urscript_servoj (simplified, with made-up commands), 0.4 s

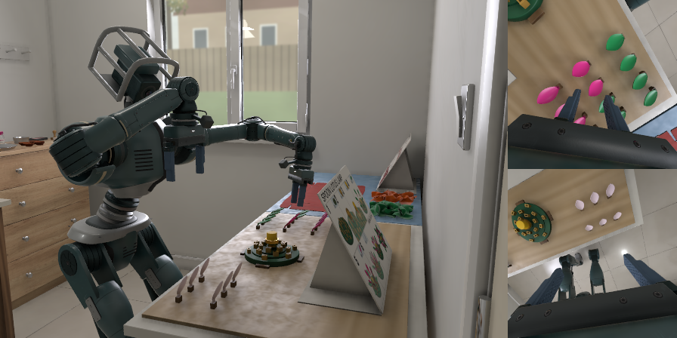R joints 99 44 -66 112 -71 115 -106, 377 -178 295, 0 0 -100, 0 -100 0, 110. L joints 101 65 -106 93 -78 85 -105, 453 362 109, -9 -11 -99, -75 66 -1, 42. Torso joints 331. Base. Camera 1065 -1068 496, -48 86 -17, 88 48 0
right: servoj([1.7239, 0.7650, -1.1501, 1.9524, -1.2472, 2.0071, -1.8577])
right: rq_move(0)
left: servoj([1.7562, 1.1375, -1.8500, 1.6226, -1.3618, 1.4863, -1.8337])
left: rq_move(157)
set_torso([0.331])
set_base([0.000, 0.000, 0.0000])

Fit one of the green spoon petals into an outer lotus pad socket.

right: servoj([1.7295, 0.7625, -1.1479, 1.9469, -1.2421, 2.0124, -1.8575])
left: servoj([1.7816, 1.2474, -1.8795, 1.5428, -1.4708, 1.5364, -2.6690])
set_torso([0.329])
